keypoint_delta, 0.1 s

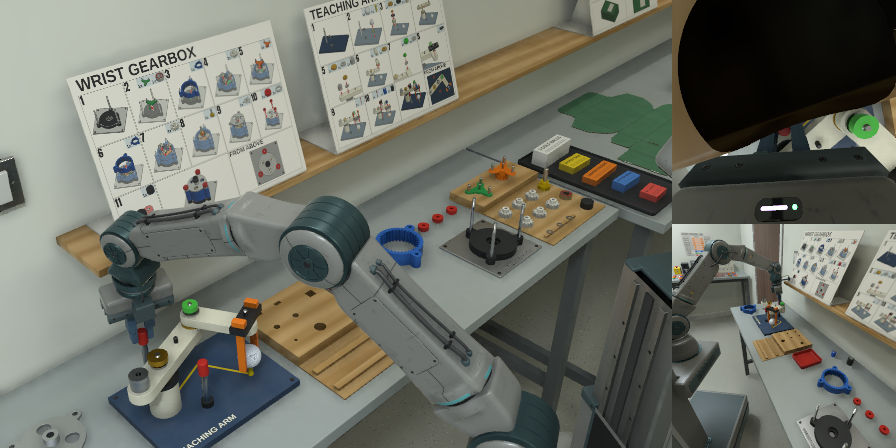R -339 860 1005, -9 98 17, 86 0 50, 16. Base. Camera 989, 0 54 84, 100 0 0

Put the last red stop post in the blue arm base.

R500506500514500508486500492 B500500500
